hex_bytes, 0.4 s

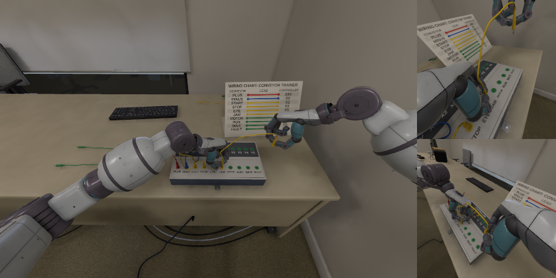R 243 415 390, -31 93 -21, -56 0 83, 0, tips 25 44 133, 27 68 135, 9 56 79. L 60 549 394, 30 93 -21, -65 3 -76, 0, tips 24 -44 133, 28 -69 135, 9 -55 79. Base. Head 0 45. Camera 628, 0 71 71, 100 0 0

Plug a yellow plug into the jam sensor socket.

800800800800800800FFF8008008008008008008008008007CC804877800800800FFF800800800800800800800800800800800800800800
